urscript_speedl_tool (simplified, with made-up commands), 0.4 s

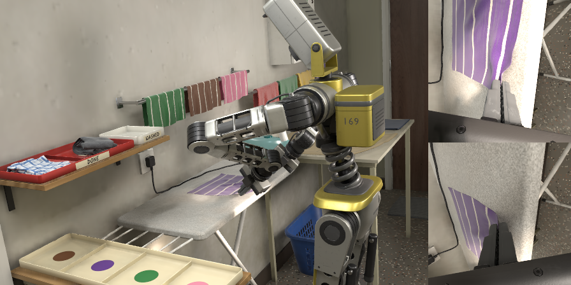R 158 606 1874, -70 67 24, 63 74 -21, 2. L 41 606 1690, -51 67 54, 46 74 -48, 2. Base. Camera 1513, -2 24 97, 99 10 0

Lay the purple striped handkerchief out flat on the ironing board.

right: speedl(in_tool([-0.002, 0.003, -0.001, 0.00, 0.00, 0.00]), a=5)
right: rq_move(255)
left: speedl(in_tool([0.002, 0.002, 0.000, 0.00, 0.00, 0.00]), a=5)
left: rq_move(255)
set_base([0.000, 0.000, 0.000])
